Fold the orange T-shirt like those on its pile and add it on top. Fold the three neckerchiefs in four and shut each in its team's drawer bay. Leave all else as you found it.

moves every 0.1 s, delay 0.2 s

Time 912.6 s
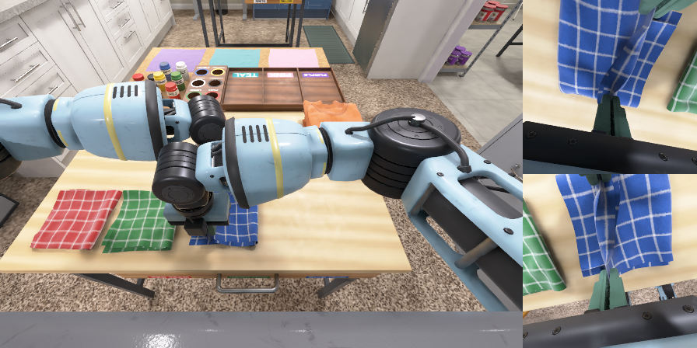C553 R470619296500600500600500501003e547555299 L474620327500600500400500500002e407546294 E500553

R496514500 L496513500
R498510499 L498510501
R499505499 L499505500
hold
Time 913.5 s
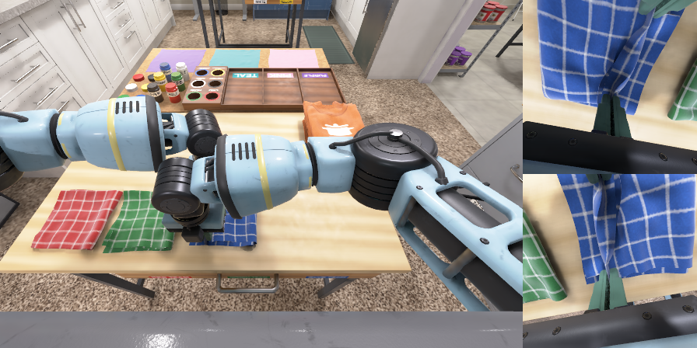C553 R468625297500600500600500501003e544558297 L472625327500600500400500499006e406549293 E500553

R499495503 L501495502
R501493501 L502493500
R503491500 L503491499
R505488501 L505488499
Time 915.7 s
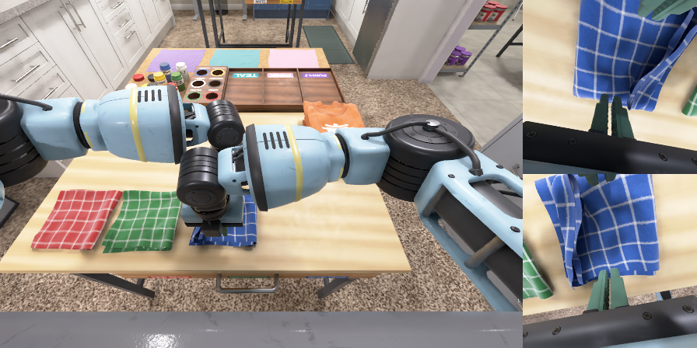C553 R478622297499600500600501501005e555558299 L482622328498600500400498500007e415548297 E500553

R501514499500500500511 L500515501500500500510
R500509499 L499508501
R499503499500500500512 L498504499500500500518
R498503500 L497504499
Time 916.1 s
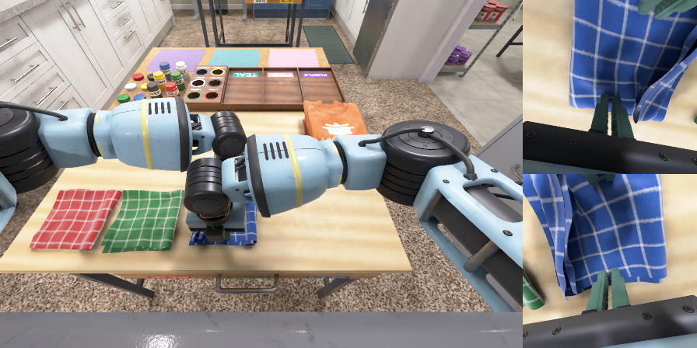C553 R478627297498600501600502501016e555559299 L482628328498600500400498499015e416551297 E500553

R496503500499500500510 L496504499500500500511
R494502500 L494503499
R494503500500500500511 L493503500499500500511
R492502499 L492503500
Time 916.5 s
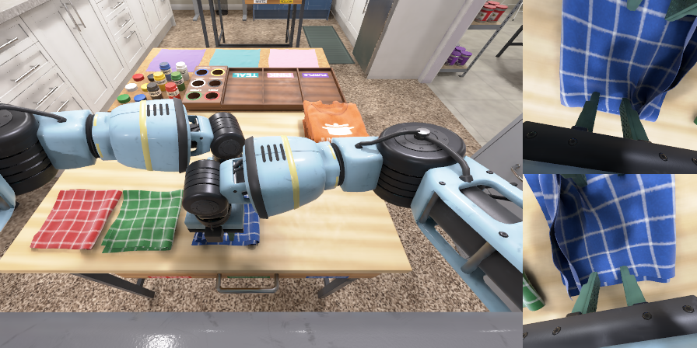C553 R477627297498600500600502501036e554560299 L481628328499600500400499499036e415551296 E500553

R492502500500500500511 L492503499500500501510
R491502500 L490502499e494496498
R491502500500500500510 L489502499500500501511e493496498
R491502500 L489502499
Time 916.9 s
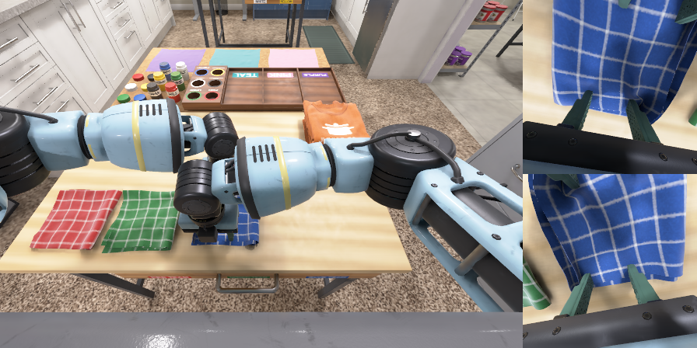C553 R474627297499600500600501501058e551560298 L478628328499600500400499499057e412551296 E500553

R492502500500500501510 L490502499499500500510
R491502500 L490502501
R492502500500500500510 L492502501500500501510
R493502500 L493502500
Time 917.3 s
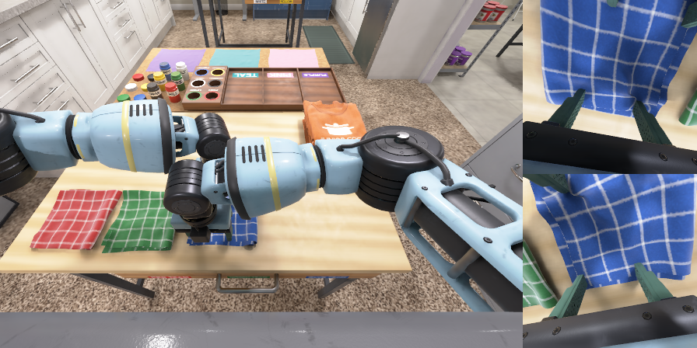C553 R470627297499600500600501501078e547560298 L474628327499600500400499499077e409550295 E500553

R495501501500500501510 L494502500500500500511
R496501501 L495502500
R497500500 L497500500
R497493500 L497493500
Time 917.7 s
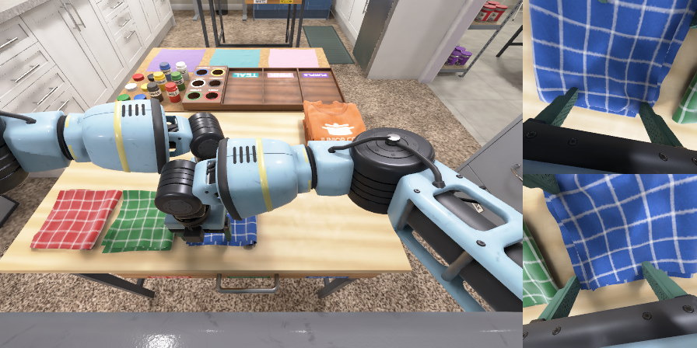C553 R467627297499600500600501501098e544560297 L471628328499600500400499499099e406550294 E500553

R498484500500500500500 L498484501500500500500
R499474500500500499500 L500474501
R500470499e499481503 L501470500500500499500
R500480500 L502480500
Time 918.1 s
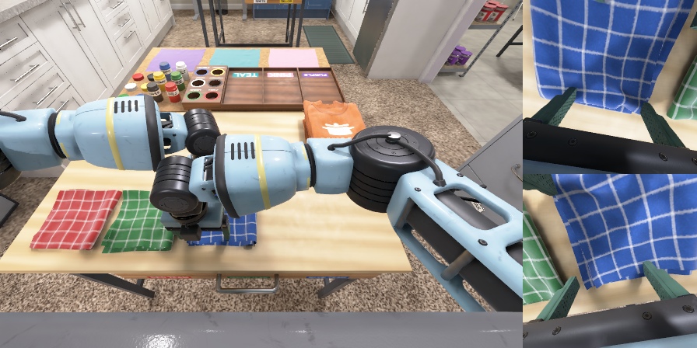C553 R467623297499600500600501501098e544557297 L471623328500600500400500499098e405547293 E500553

R500494500 L500494500
hold
hold
R520492498500492500491 L500494496500493500490
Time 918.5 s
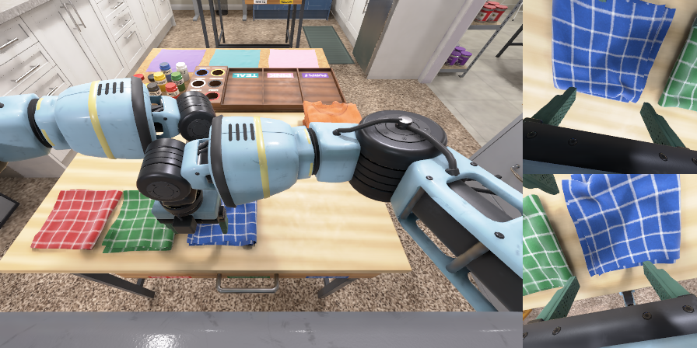C553 R466616297500600500600500501098e544554298 L471616328500600500400500499098e404544293 E500553

R540485496500484500482 L500487492500487500481
R547483498500481500500 L501486489500486500500e496489498
R546485499500481499490 L500488488499485500472
R543488500500481499500 L499490490499485500500
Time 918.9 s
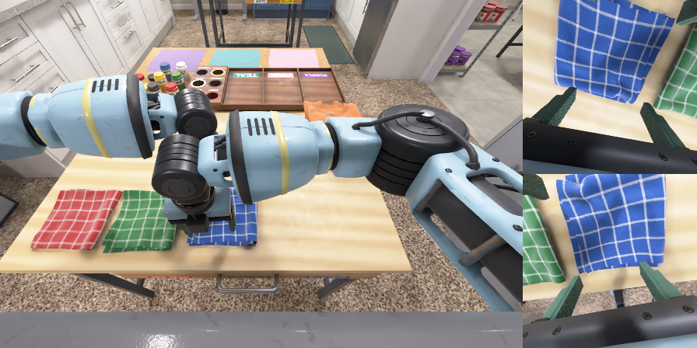C553 R475613296499600500599501512080e552552300 L471613326500600500401501490098e403543292 E500553

R541492500499481499500e541491500 L500493491500485500467
R540494501499481500500e540491497 L502496492501485500500
R540496501500481500495 L502498492501486500487
R538497503500482499500 L501497492501486499500
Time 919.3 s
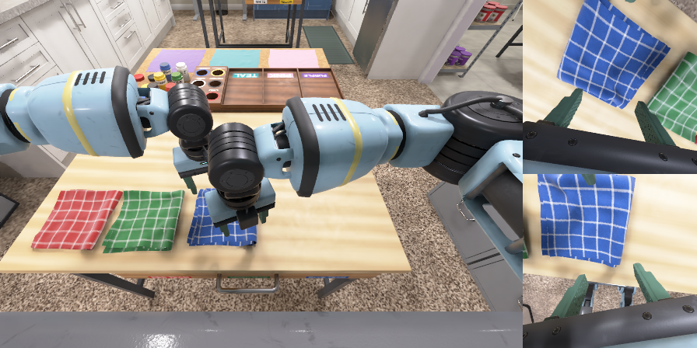C553 R496607296500600500590500544070e575547300 L471609321501600500407501464066e401540291 E500553

R536498504500482499500 L501498491501486499495
R536496506500481500500 L502498492502486499500
R536495506500482500494 L503498492502486500495
R535496506500482499500 L504498492501486500500
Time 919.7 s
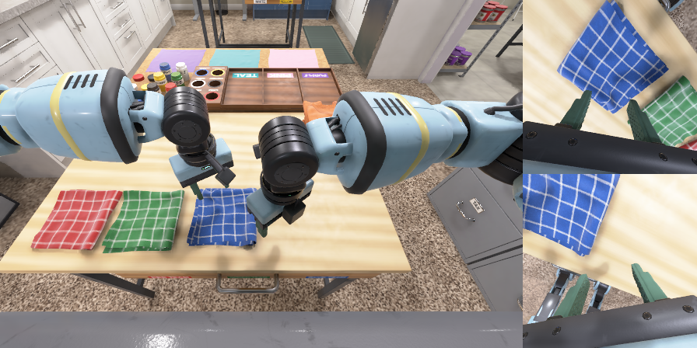C553 R513606298500600501574500567065e592546297 L472608318501600503416502445055e399540291 E500553

R533496507500481499500 L505498492501486499495e502496501
R532497508499481500500e528494485 L505499493501486499500
R531497508499482500495 L505499493502486499495
R530498510500482500500 L505499493502486499500
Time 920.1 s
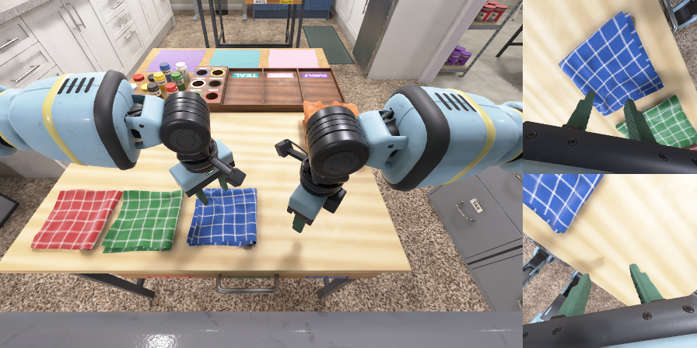C553 R528604301500600500552500585059e606544290 L473607314501600505430505428045e400538291 E500553

R529500510500482499500 L505500493501486499495
R528501511500481499500 L505500494501486499500
R527501511500481500494 L506500494501486500495
R525500510500482500500 L506499494502486500500
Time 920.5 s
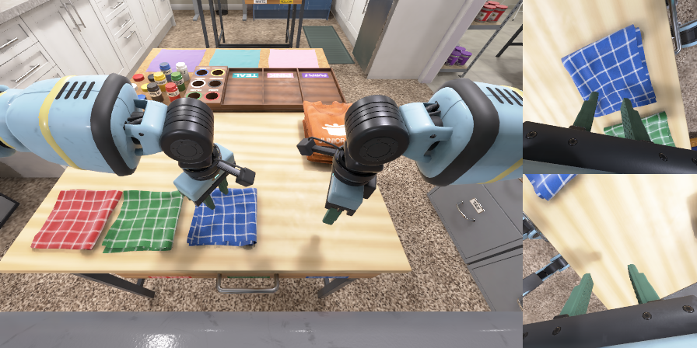C553 R539603305500600500530500595054e614543285 L475607312501600508445507417035e401538291 E500553

R523499510501483500500 L506499495502487499500
R514500506501489500500 L503500497501492499500
R504500502 L501500499
hold
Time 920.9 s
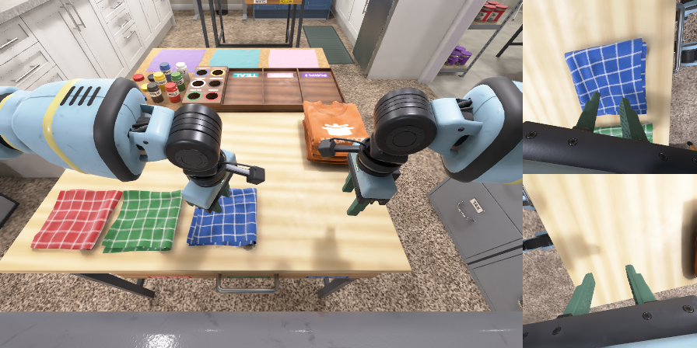C553 R551603310499600500501500600048e622543278 L478606309500599511466510407030e403539292 E500553

hold
hold
B496496506
B489489517
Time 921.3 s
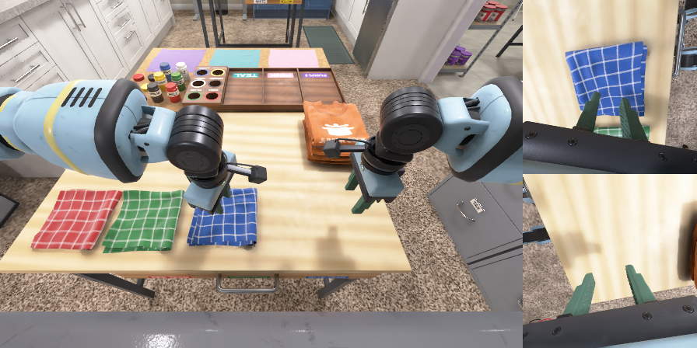C553 R551603310500600500499500600048e622543278 L478606309500599511466510406030e403539292 E500553

B481482529
R502499498500500500500 B474476539
B469470547
B466467552
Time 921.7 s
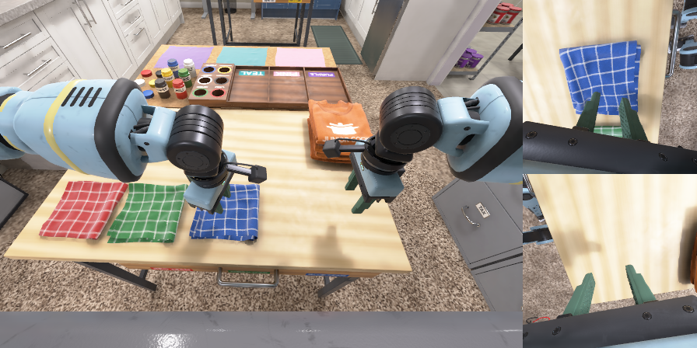C553 R551603310500600500499500600048e622543278 L478607309500599511466510406030e403539292 E500553

B465466554
B466466553
B469468549
B472472543
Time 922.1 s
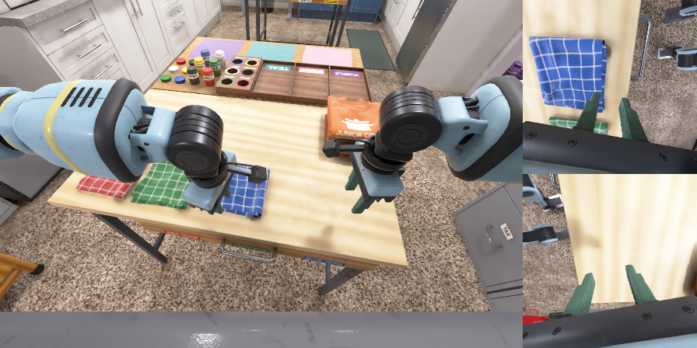C553 R551603310500600500499500600048e622543279 L478606309500599511466510406030e403539289 E500553

R500501501 B478478534
B485485524
B492493513
hold
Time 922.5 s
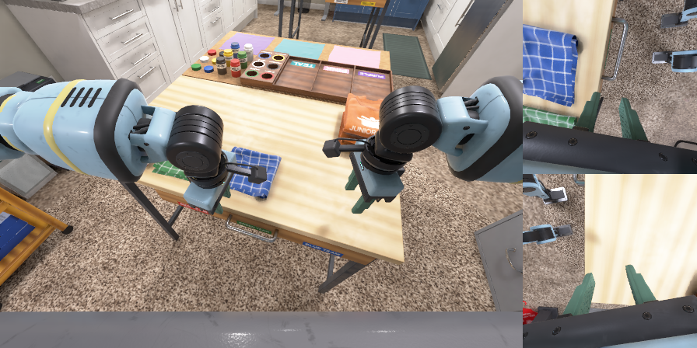C553 R551603310500600500499500600048e621543279 L478606309500599511466511407030e403539292 E500553

hold
hold
hold
hold
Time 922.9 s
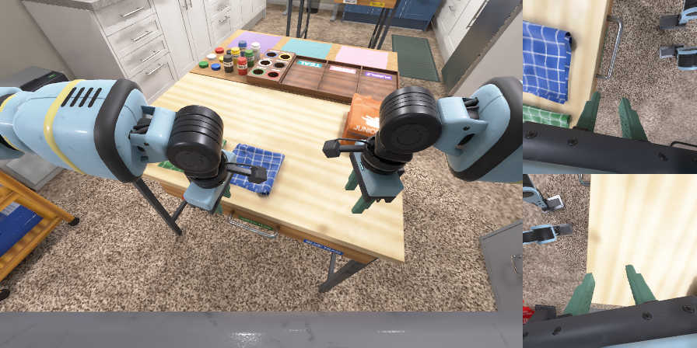C553 R551603310500600500499500600048e622543278 L478606309500599511466510406030e403539292 E500553

hold
hold
L512513496502500499500
L525526492503500497500
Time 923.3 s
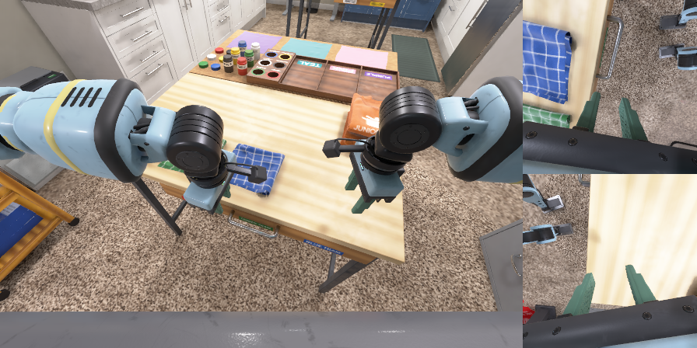C553 R551603310500600500499500600048e622543279 L478606309500599511466510406030e403539292 E500553

L527531492504501497500
L523530494504501497503
L517530495504500496500
L511529497504500497500
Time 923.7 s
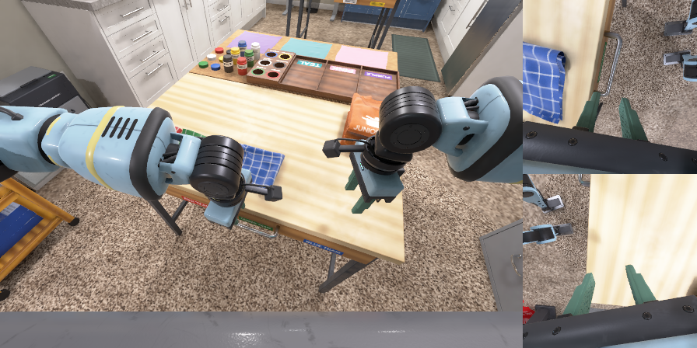C553 R551603310500600500499500600048e622543279 L489619306504599516466517407030e411547295 E500553

L506529500502500498495e506516500
L503528502501500499500e505514499
L501528503e504515499
L501528504
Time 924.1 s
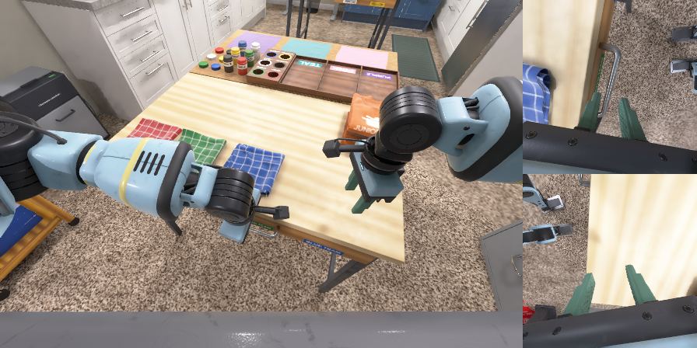C553 R551603310500600500499500600048e622543279 L492630306507598519467521408028e414553296 E500553

L501526504
L501521505
L502516504
L502510503
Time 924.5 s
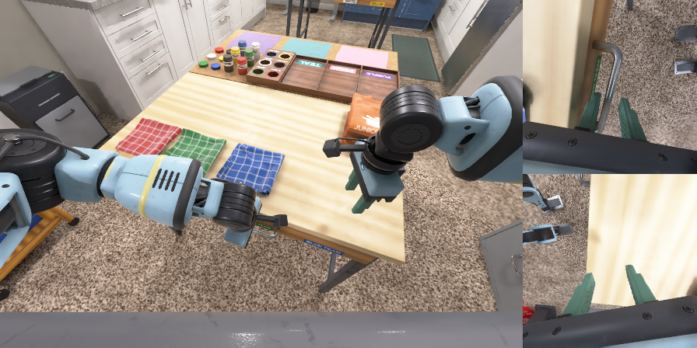C553 R551603310500600500499500600048e622543278 L492643307507598520467521408028e417561295 E500553

L501505501
hold
hold
L500500500500500500493
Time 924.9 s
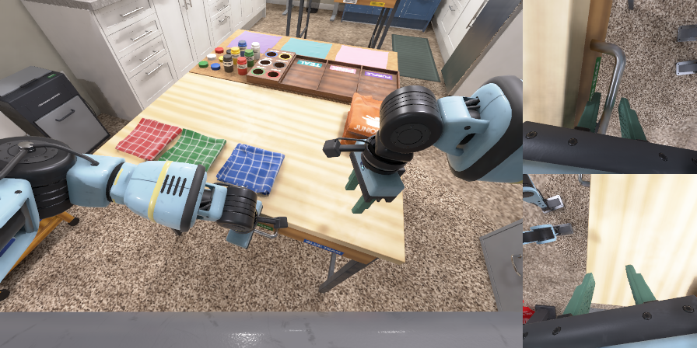C553 R551603310500600500499500600048e622543278 L493645308507598520467521408028e417563295 E500553

L500500501
hold
hold
L500500500500500500493
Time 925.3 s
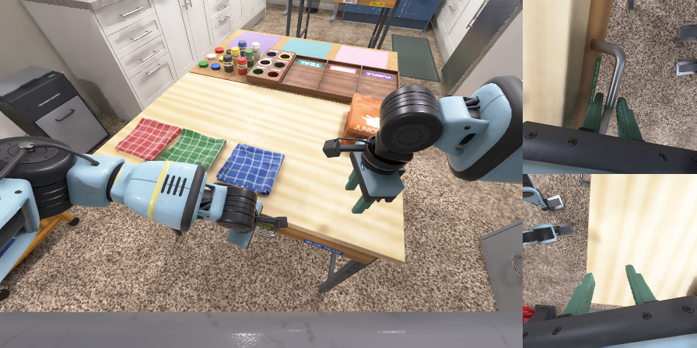C553 R551603310500600500499500600048e622543278 L493645308507598520467521408021e418563295 E500553

hold
hold
L500500500500500500494
L500501500
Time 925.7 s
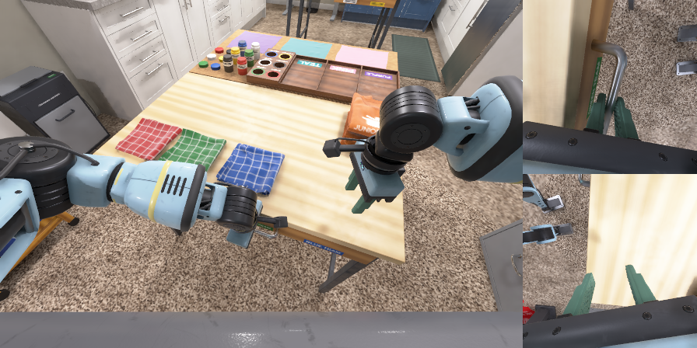C553 R551603310500600500499500600048e622543278 L493645308507598520467521408015e418563295 E500553

hold
hold
L500501500500501500494
hold
hold
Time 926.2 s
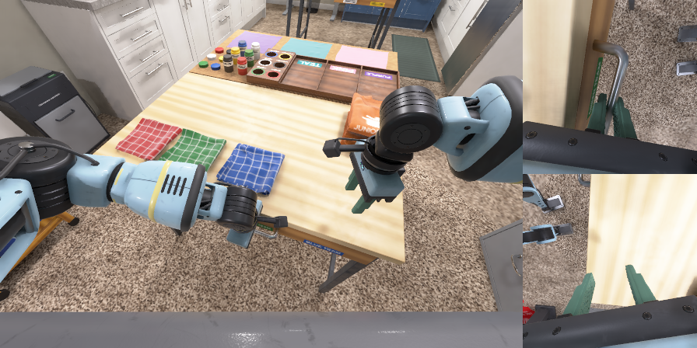C553 R551603310500600500499500600048e622543279 L493645309507598520467521408012e417563295 E500553

hold
L499501497
L499501493
L498501491
L498501490
L498502490
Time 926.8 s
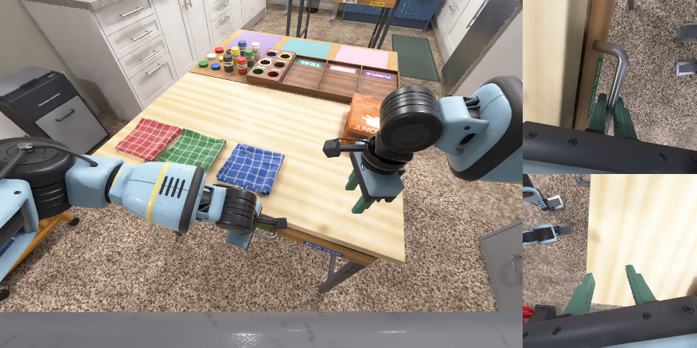C553 R551603310500600500499500600048e622543278 L493645307507598520467521408012e417563294 E500553

L498502491
hold
hold
hold
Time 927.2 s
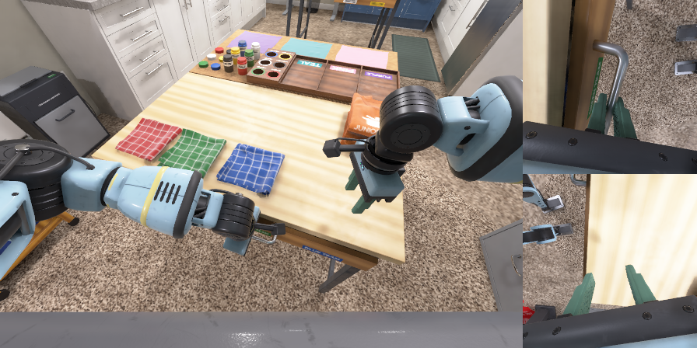C553 R551603310500600500499500600048e622543278 L492645304507598520467522408012e416564294 E500553

L499502492
L497502488498501500500
L496502484
L494501483498501501500e497499499
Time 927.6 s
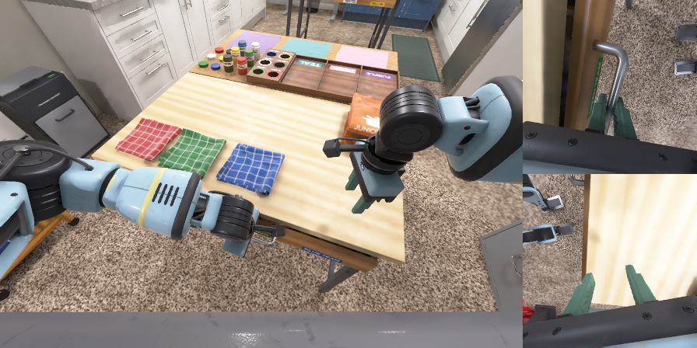C553 R551603310500600500499500600048e622543278 L491645302508598520467521408012e415564293 E500553

L494501482e497498499
L494501482498501501500
L493501480
L493501479498500501500
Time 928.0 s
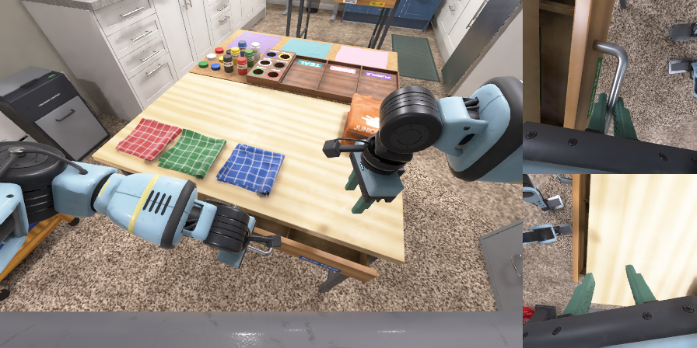C553 R551603310500600500499500600048e622543278 L488646296507598518467520408012e413565293 E500553

L493501479
L494501480498501501500
L494500480
L494500480498501501500
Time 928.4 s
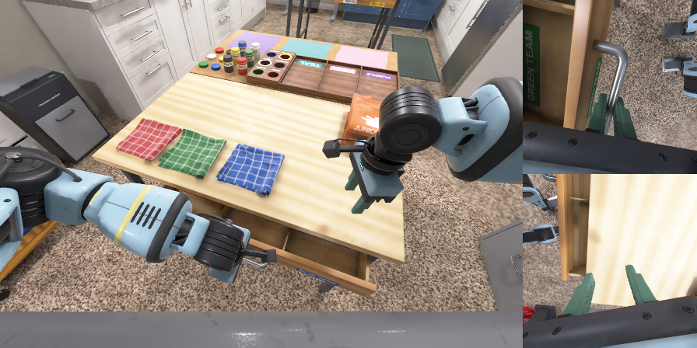C553 R551603310500600500499500600048e622543279 L486646288507598517467518407012e411566292 E500553

L494501480
L495501481
L495501482498501501500
L496501483e501501500
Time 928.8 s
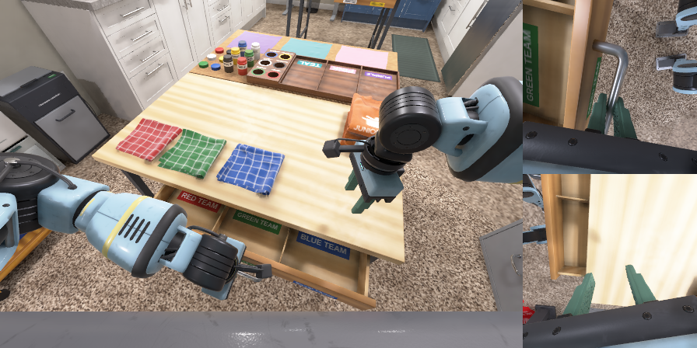C553 R551603310500600500499500600048e622543279 L483646280506599516467517407012e409568290 E500553

L497501484498501501500
L497501486
L499501490
hold
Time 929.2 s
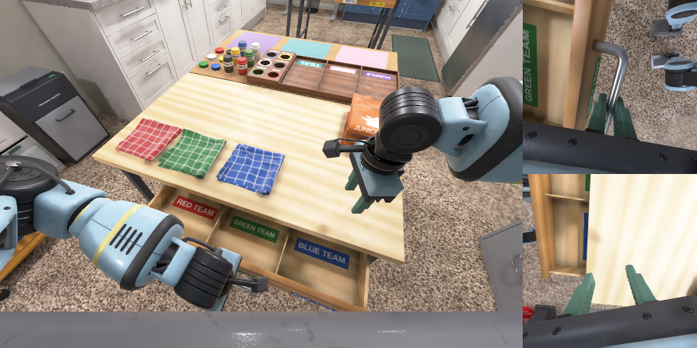C553 R551603310500600500499500600048e622543278 L481646274505599514467515407012e408569290 E500553

hold
L500501493498501500500
L498501488497501501500
L497502485
L497502485498501501500
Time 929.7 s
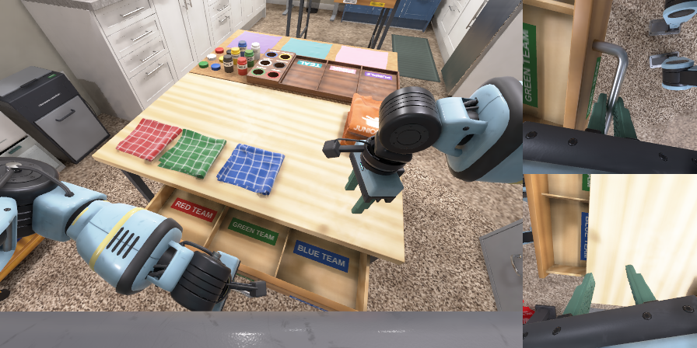C553 R551603310500600500499500600048e622543278 L480646273505599513467514407012e408569289 E500553

L497502486
L498502488498501500500
L499502491
hold
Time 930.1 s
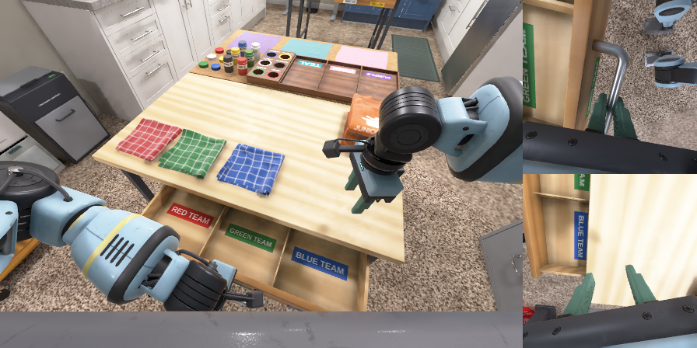C553 R551603310500600500499500600048e622543279 L479646268504599512467513407012e407570289 E500553

hold
hold
L501502495
L500502493
L500502492
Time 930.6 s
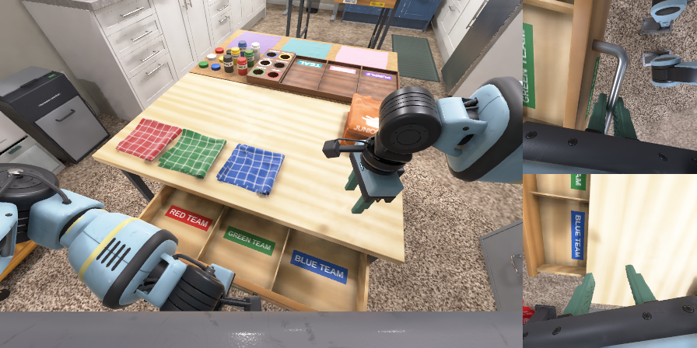C553 R551603310500600500499500600048e622543279 L478646266504599511467512407012e407571288 E500553

L500501492
hold
hold
hold
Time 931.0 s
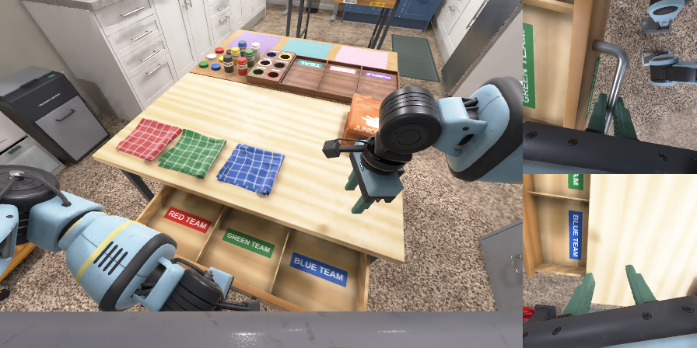C553 R551603310500600500499500600048e622543278 L477646264504599511467512407012e407572288 E500553

L501502495
L500502493
L499502492
L500501493
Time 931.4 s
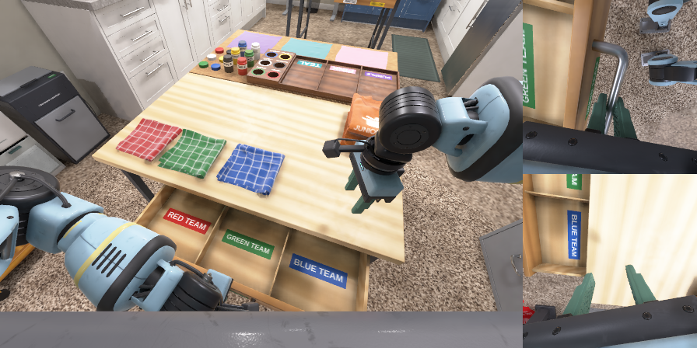C553 R551603310500600500499500600048e622543278 L477646263504599511467512407012e406572288 E500553

L500501495
hold
hold
L500501495
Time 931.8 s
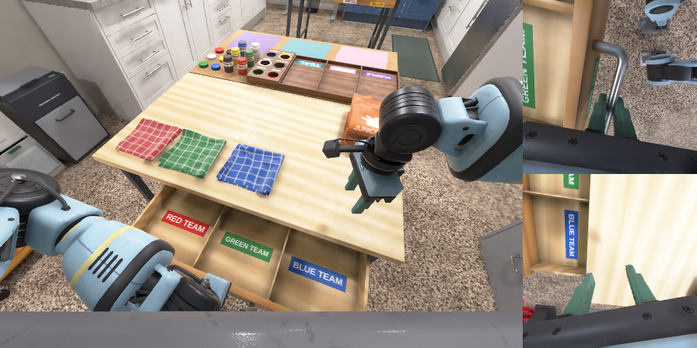C553 R551603310500600500499500600048e622543279 L476646262504599511467512407012e406573287 E500553

L500501493
L500501492
L500501493
hold
hold
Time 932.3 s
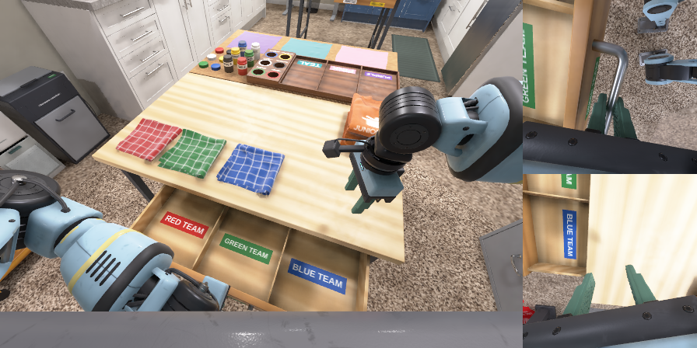C553 R551603310500600500499500600048e622543278 L476646260504599511467512407012e406574287 E500553

hold
L501501495
L500501493
L499500492e503500502
L499500493e503499502
